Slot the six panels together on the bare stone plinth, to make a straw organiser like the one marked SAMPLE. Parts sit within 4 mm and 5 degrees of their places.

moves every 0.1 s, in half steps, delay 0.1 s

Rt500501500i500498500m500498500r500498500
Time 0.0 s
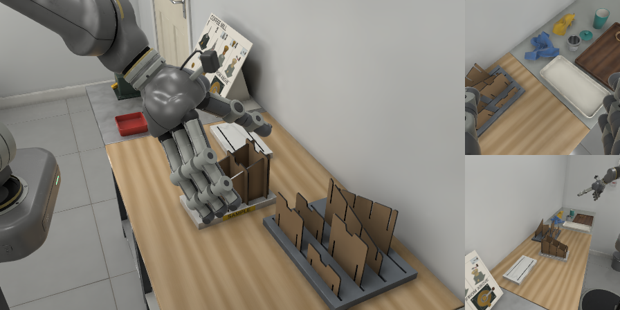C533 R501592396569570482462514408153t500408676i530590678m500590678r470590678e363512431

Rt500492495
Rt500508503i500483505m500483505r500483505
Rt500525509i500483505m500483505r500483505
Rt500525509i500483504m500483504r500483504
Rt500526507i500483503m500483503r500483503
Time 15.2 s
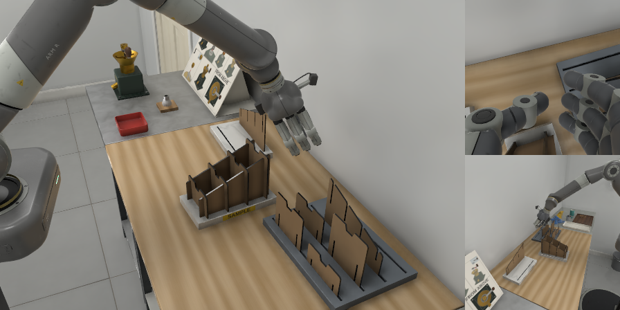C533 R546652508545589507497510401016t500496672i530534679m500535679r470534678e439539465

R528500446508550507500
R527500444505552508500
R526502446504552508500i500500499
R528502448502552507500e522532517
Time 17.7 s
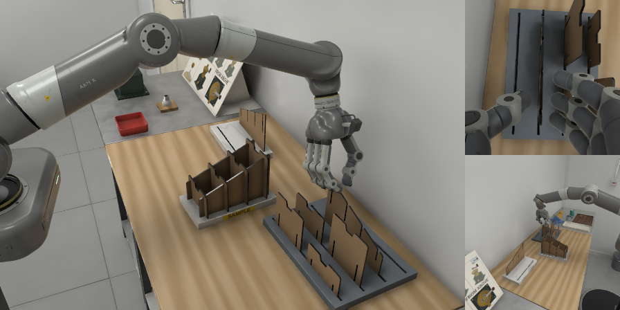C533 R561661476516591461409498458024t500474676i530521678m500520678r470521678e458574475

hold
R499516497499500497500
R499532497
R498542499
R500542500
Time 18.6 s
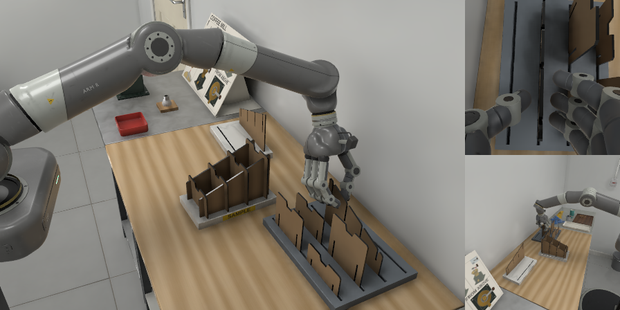C533 R561673476517590461409499458024t500474676i530521678m500520678r470521678e459579477

hold
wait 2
Rt500513500i500492500m500490499r500492500
Rt500518497i500489498m500489498r500489498
Rt500519496i500489498m500489498r500488498
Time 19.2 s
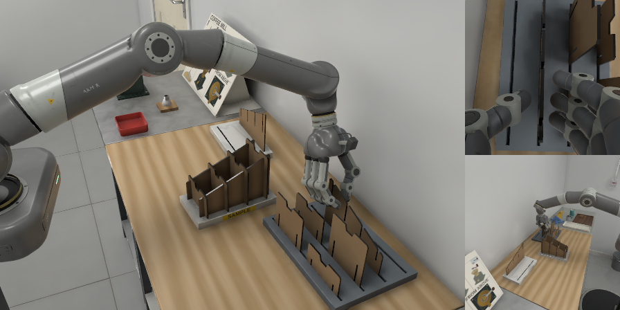C533 R561672476517590461409499458015t500478676i530518678m500516678r470517678e459579477

Rt500514496i500491497m500492498r500491497
Rt500512496i500493498m500492498r500493498
Rt500517492i500489496m500488495r500489495
Ri500487495m500486493r500486493
Ri500486494m500486493r500486493
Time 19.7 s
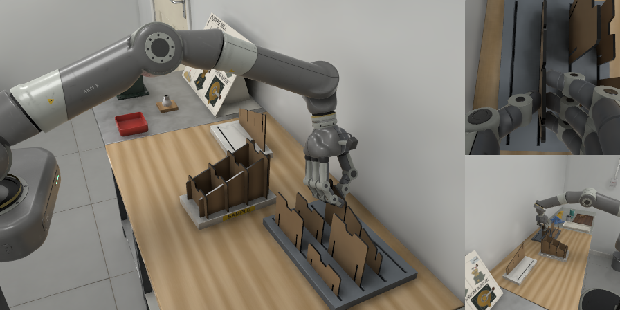C533 R561673476517590461409499458000t500488675i530510677m500510677r470510677e459579477

Ri500486493m500486493r500486493
Rt500517492i500486493m500486493r500486493
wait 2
R500476500
R497450501502498501500
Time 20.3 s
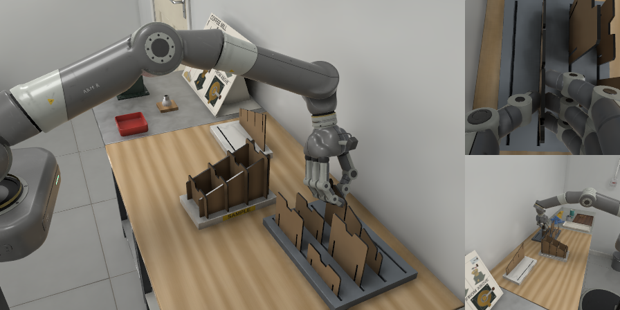C533 R561671476517590461410499457000t500488675i530509677m500509676r470509676e459578477

R492426510502490505500
R484414520502480511500
R475416533503468516500
R467426543505458521500
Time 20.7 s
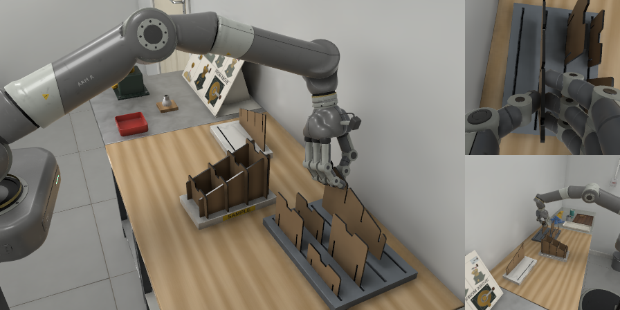C533 R559655480517592465415495447000t500488675i530509677m500509676r470509676e455567475

R465438549507452522500
R467448550507452522500
R464456551507450522500
R464460551508450518500
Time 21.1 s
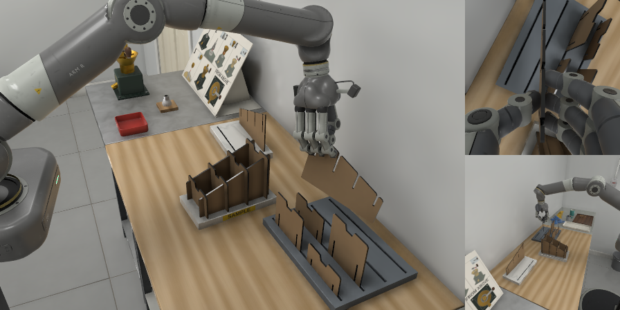C533 R551642491512596475442486420000t500488675i530509677m500509676r470509676e451558473

R465464549511450517500
R465466549511448517500
R467470550510448514500
R464472551510448512500
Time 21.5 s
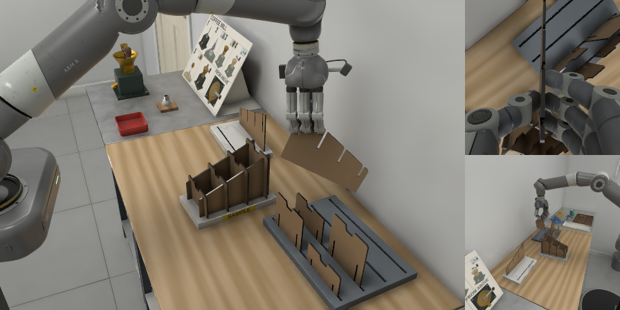C533 R543634503508599486480488403000t500488675i530509677m500509676r470509676e448553471

R464472551513448511500e496482482
R465472549513450511500
R466474547514450509500
R466476551515448506500
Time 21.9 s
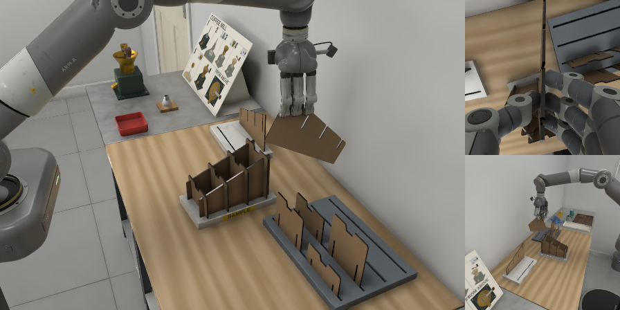C533 R534628516502600499526498403000t500488675i530509676m500509676r470509676e447549468

R464478551516448504500
R465480549516448504500
R465484549516448502500
R464486551516448502500
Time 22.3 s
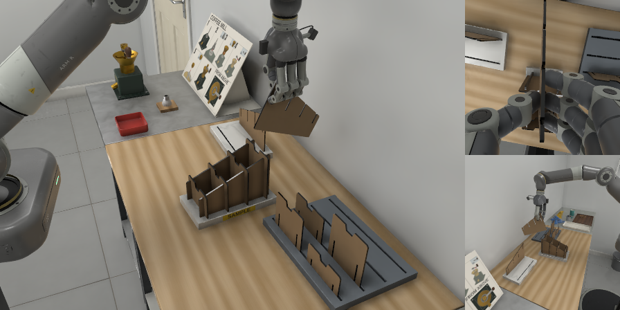C533 R527624526499600509559508419000t500488675i530509677m500509676r470509676e445546465

R465488549517448500500
R465492549518448498500
R465496549518450496500
R465500549519450494500
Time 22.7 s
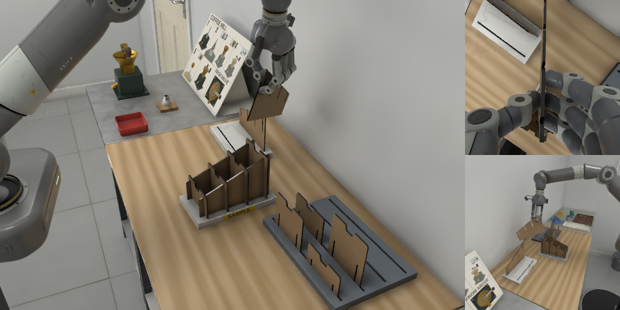C533 R519622538494598520586516451000t500488675i530509676m500509676r470509676e445545464

R465510549520450492500
R466518551522452491500
R465528549522452491500
R466540547521452489500
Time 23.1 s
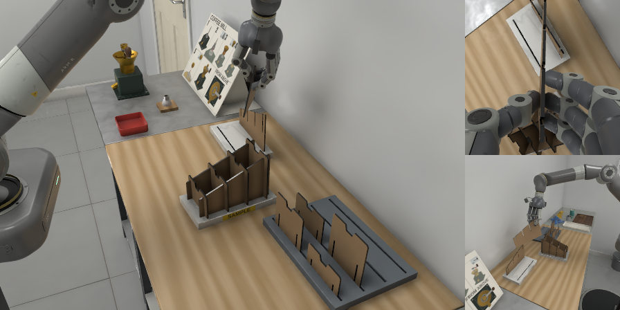C533 R510626551489594533599514495000t500488675i530509676m500509676r470509676e446545462

R467560548521454489500
R469578544521460489500
R477592534517468489500
R483596523514476492500e536540494
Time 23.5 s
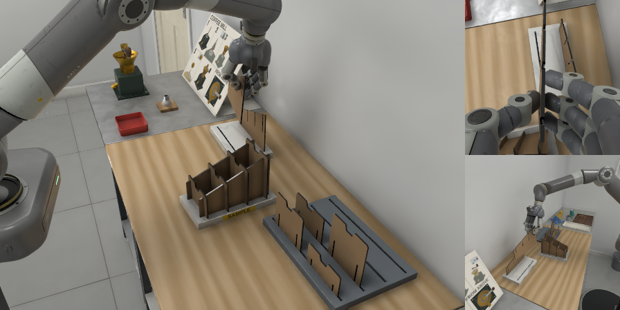C533 R504640560485590541597504525000t500488675i530509676m500509676r470509676e451550461

R488596515508486495500e536544496
R495590507505492498500e525540501
R497572501e518532502
R497550501503500499500e515522501
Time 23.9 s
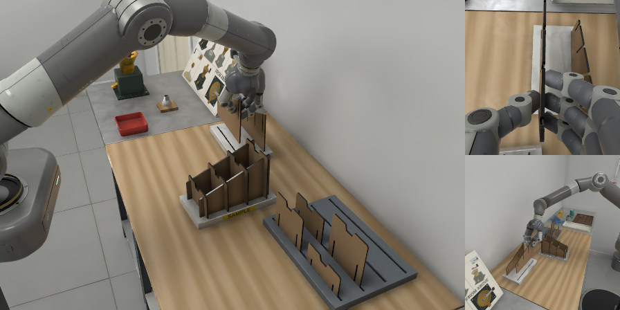C533 R501662563483588544593500536000t500488675i530509676m500509676r470509676e457559462

R498526499
hold
R501500498
hold
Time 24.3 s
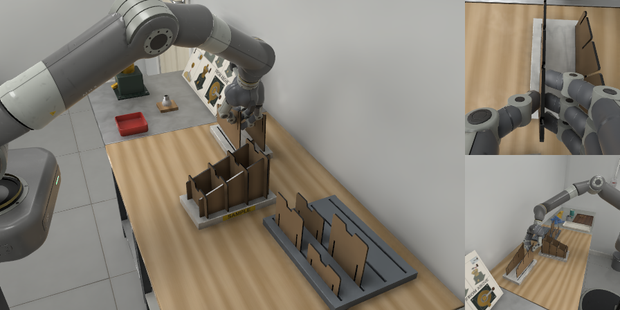C533 R501665563484588545593499536000t500488675i530509676m500509676r470509676e458561462

hold
hold
R498500499503500499500
R499504497504500500500
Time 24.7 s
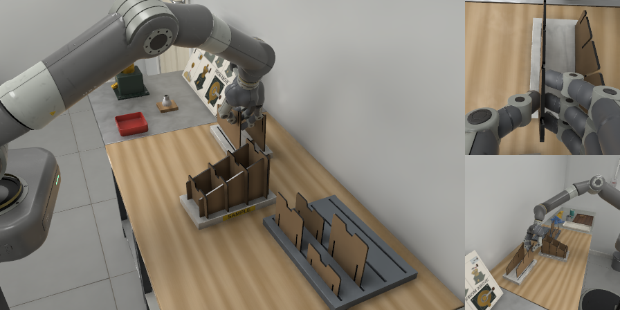C533 R501665563484588545593498536000t500488675i530509676m500509676r470509676e458560461

R501506496504498500500
R501510496
R501512498
R500512500
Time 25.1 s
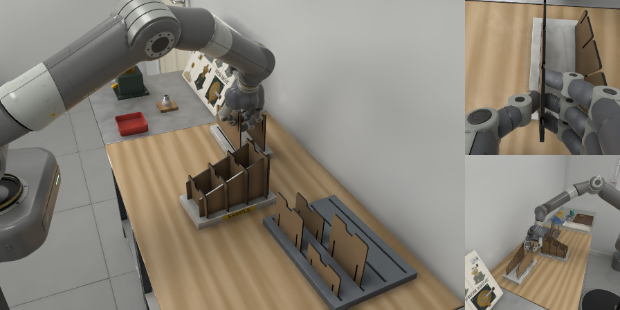C533 R501668563484587547593498537000t500488675i530509676m500509676r470509676e460562460

R501510498
R501510496
R501510496
R501510498498500499500
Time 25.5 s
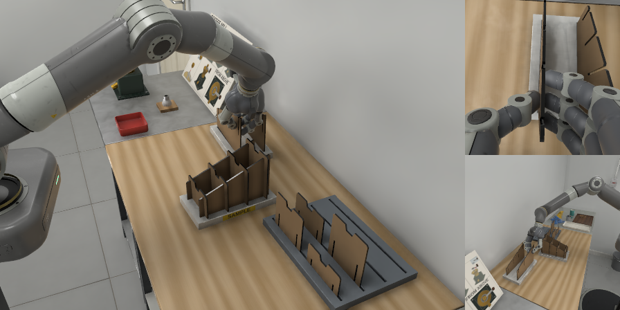C533 R501670562484587547593498537000t500488675i530509676m500509676r470509676e460563460

R499508502496500499500
R496506505496500499500
R496506505494500498500
R498504506495500496500
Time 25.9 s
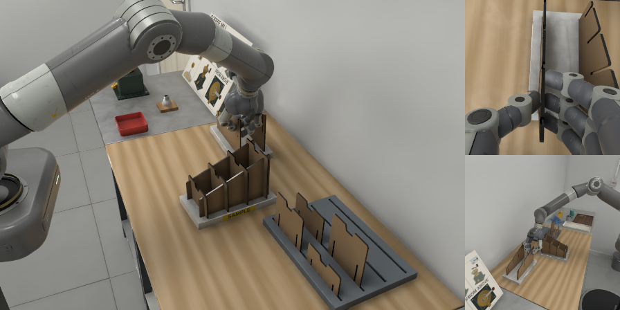C533 R501672563485589544593498537000t500488675i530509676m500509676r470509676e459563463

hold
hold
R500500500
hold
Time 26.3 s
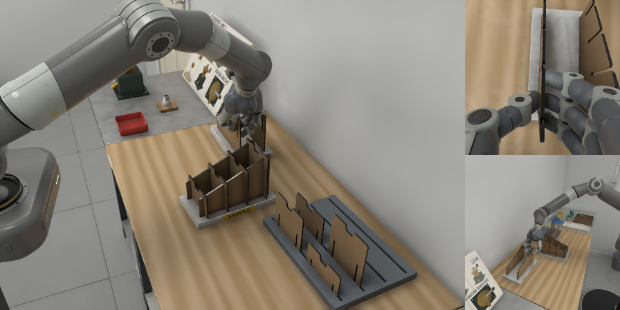C533 R501672564486589543593497537000t500488675i530509676m500509676r470509676e459563464

Rt500497499i500507500m500507500r500509501
Rt500489498i500507499m500507499r500507499
Rt500491497i500507499m500507499r500507499
Rt500489498i500508499m500508499r500509500
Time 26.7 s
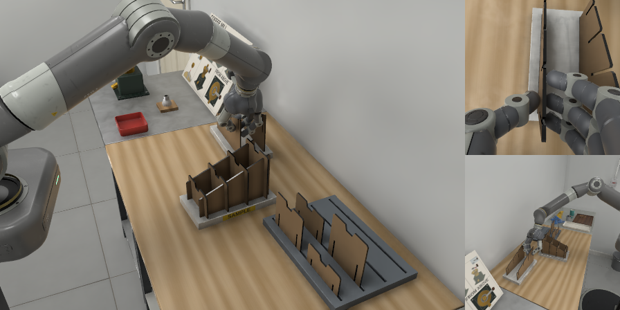C533 R501672564486589543593497537010t500481673i530515675m500515675r470515675e459563464

Rt500491501i500506501m500506501r500507502
Rt500494503i500504503m500504503r500504503
Rt500497503
hold
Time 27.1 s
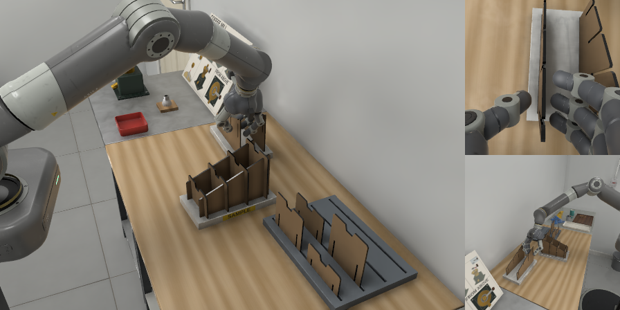C533 R501672564486589543593497537025t500473675i530521678m500521678r470521678e459563464

hold
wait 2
R500478500
R501454496499500497500
R505438476499502487500
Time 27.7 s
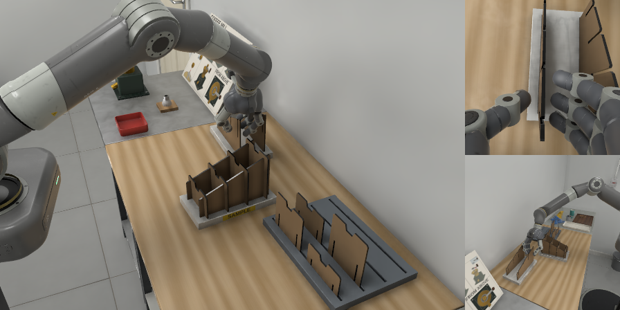C533 R501669564486589543593497537024t500473676i530521678m500521678r470521678e457560464

R508436454496504475500
R516446429494506464500
R520464411492506459500
R522474406491506460500
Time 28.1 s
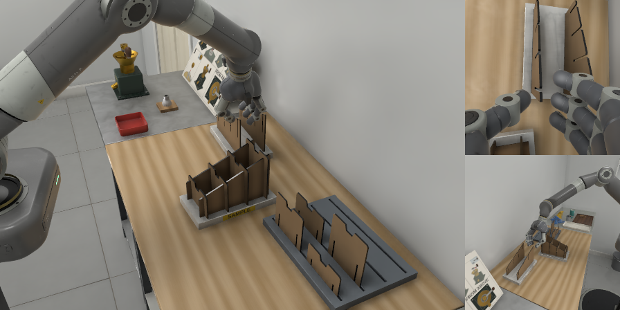C533 R505656549512591540591474533024t500473676i530521678m500521678r470521678e444540456

R525478403492504465500
R527482403491504471500
R527484403491504478500
R527486403489502483500
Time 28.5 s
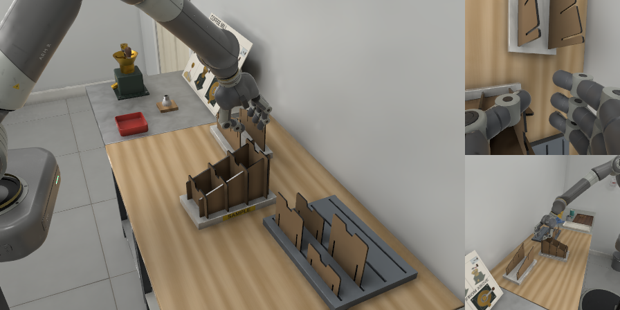C533 R510652530532588535584457532024t500473676i530521678m500521678r470521678e432528451

R528486402488500487500
R528488402487500489500
R527490403488500491500
R529494404488502493500
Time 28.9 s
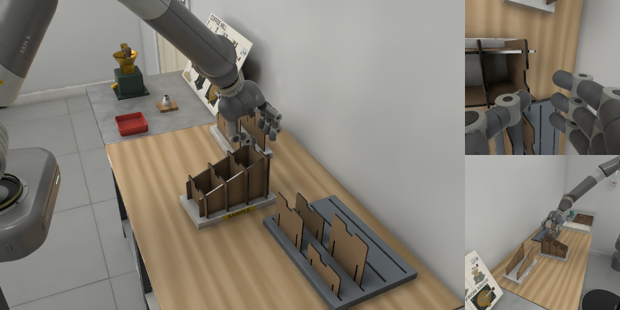C533 R517649508541587527579451536024t500473676i530521678m500521678r470521678e427524444

R530498402485502494500
R529502404485500494500
R527510403485500494500
R528522406486502493500
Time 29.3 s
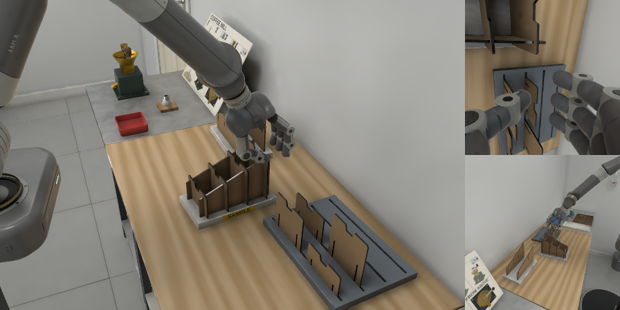C533 R523649486545587518577452541024t500473676i530521678m500521678r470521678e426522439

R526536414486502493500
R519554432488502493500
R514564452490502492500
R507558475
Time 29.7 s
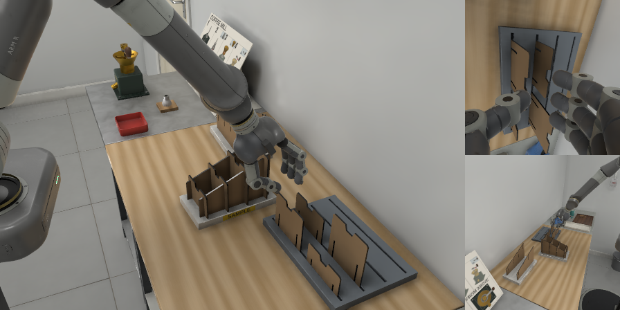C533 R528658468550586510575452545024t500473676i530521678m500521678r470521678e431526444

R503546492
R501526498
hold
hold
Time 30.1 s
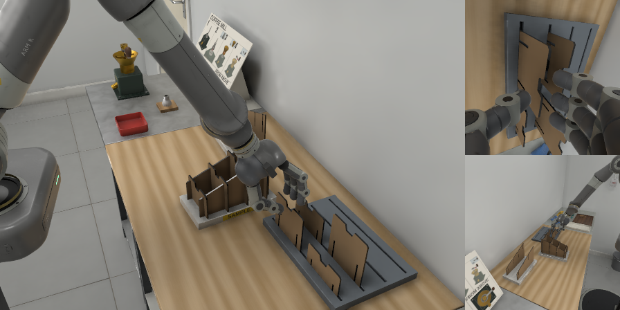C533 R529667466551586508575451545024t500473676i530521678m500521678r470521678e434529448

hold
Rt500511500i500509500m500509500r500509500
Rt500517497i500513502r500513502
Rt500518497i500516503m500509500r500516503
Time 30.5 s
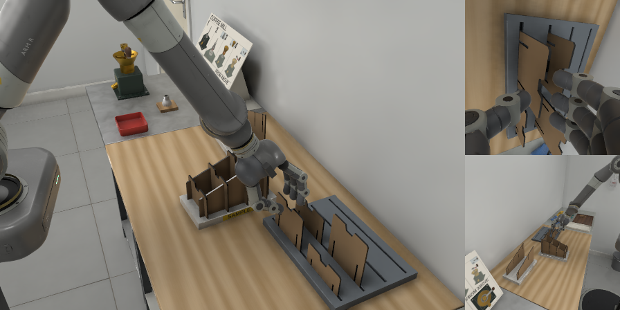C533 R529667466551586508575451545023t500480675i530527679m500526678r470527678e434529448

Rt500515496i500516502m500508500r500516502
Ri500516502m500506500r500516502
Ri500516501r500516501
Ri500516500r500516500
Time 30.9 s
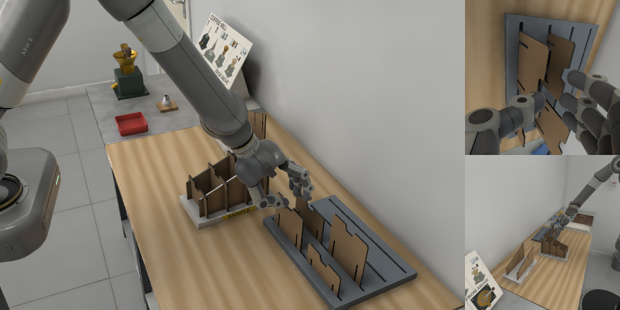C533 R529667466551586508575451545017t500494672i530544681m500533678r470544681e434529448

Ri500516500r500516500
Rt500501500i500516499r500516499
Ri500516498r500516498
Ri500516497r500516497
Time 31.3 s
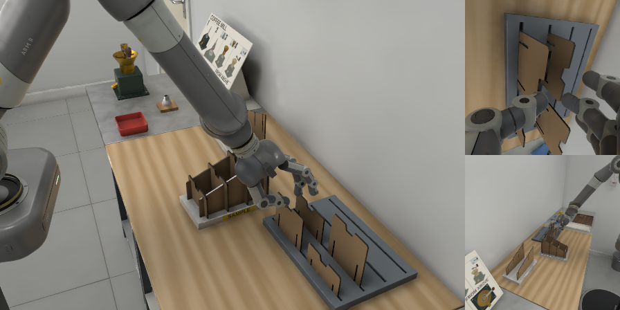C533 R529667466551586508575451545016t500495672i530563681m500534678r470563681e434529448

Ri500516497r500516497
R500502500i500516496r500516496
R497516501498500499500i500516495r500516495
R497532501499500497500i500516494r500516494
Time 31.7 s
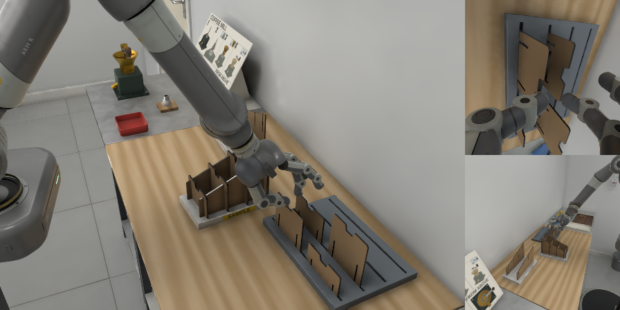C533 R529667466551585508575451545016t500496672i530582678m500534678r470582677e435530450

R499542504i500516494r500516494
R499542502i500516493r500515493
R501536498i500513494r500512494
R500526500i500511495r500510495
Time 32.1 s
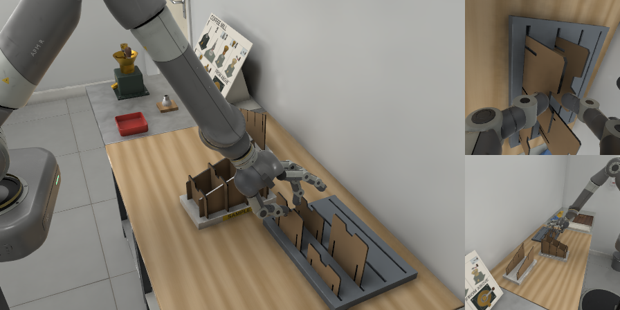C533 R529677466552585508574451546016t500496672i530604669m500534678r470603669e439535456

R498514499i500508496r500507497
Ri500507496r500505498
Ri500507496r500505498
Rr500505498
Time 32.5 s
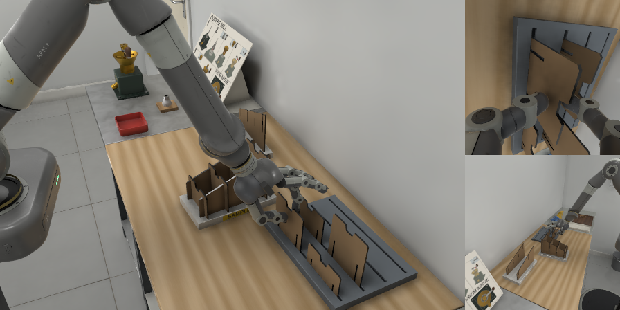C533 R528679466552585508574450546016t500496672i530612665m500534678r470610666e440536457

Rt500512492i500500501m500490500r500500501
Ri500505497m500486497r500506496
Rt500510493i500506496m500485496r500507495
Ri500507495m500485496
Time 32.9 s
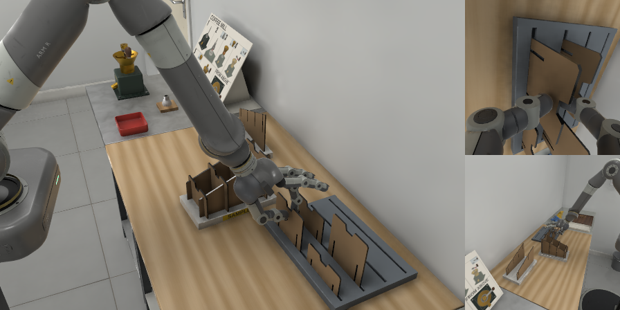C533 R528679466552585508574451546000t500504666i530618662m500526677r470615663e440536457

Rt500504497i500507494m500485495r500505496
Rt500505498r500504497
Rt500506498
Rt500507498r500503498
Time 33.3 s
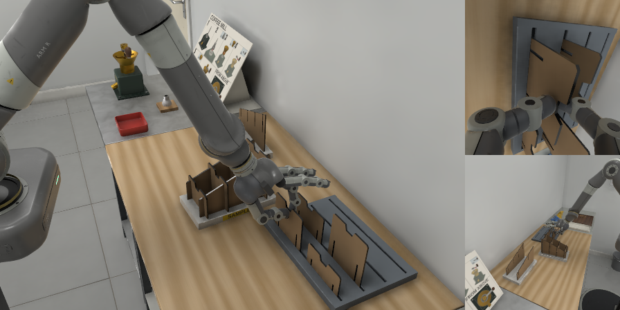C533 R528679466552585508574450546000t500504666i530625656m500523677r470623658e440536457

Rt500508498r500503498
hold
hold
hold
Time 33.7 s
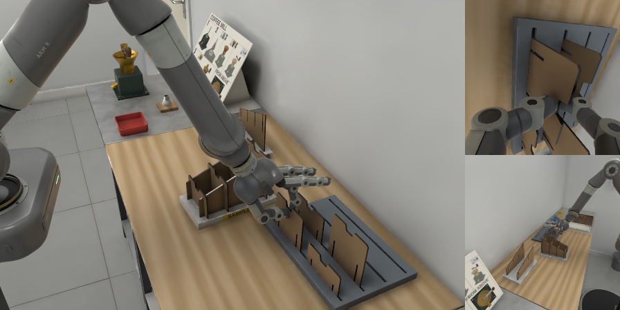C533 R528679466552585508574451546000t500506667i530626655m500525677r470626655e440536457

hold
R500478500
R501452503
R499430504
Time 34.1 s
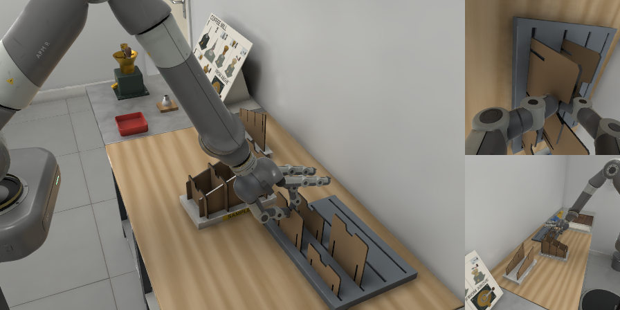C533 R529676466552585508574450545000t500506667i530626655m500526677r470626656e437533455

R497416508500496500500
R497408520500492500500
R495408530499488502500
R491414548499480502500
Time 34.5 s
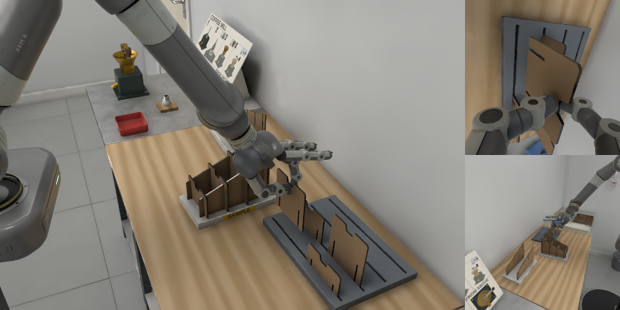C533 R528654471552585510571451550000t500506667i530626655m500526677r470626656e427523443

R489424560500476500500
R486436572500472500500
R485446582502466501500
R485460588502464501500
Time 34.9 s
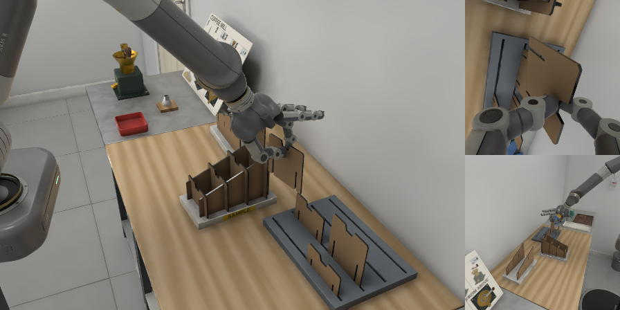C533 R524639486548585521559451564000t500506667i530626655m500526677r470626656e422520434

R486470591502462501500e520510473
R482478596501462503500e532516476
R484482594502462501500
R484490596502460501500
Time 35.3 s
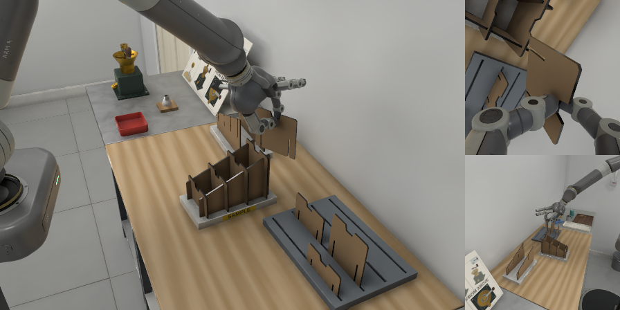C533 R520634507540585534538451579000t500506667i530626655m500526677r470626656e428522431

R484496596502460501500
R483498598502462501500
R483500598502460501500
R481502597502460501500
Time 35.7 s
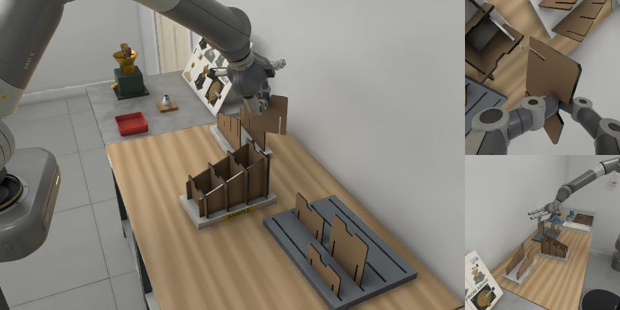C533 R516633530527585544512451586000t500506667i530626655m500526677r470626656e439530432

R484504596503462499500
R484506596503462499500
R484510596502462501500
R484514596502462501500
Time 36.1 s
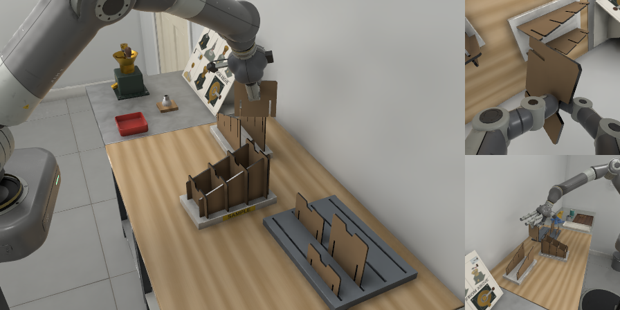C533 R513634549515585550489451586000t500506667i530626655m500526677r470626656e452542439

R482518594502462501500
R483524586502466501500
R487532574502472501500
R492536550503480499500
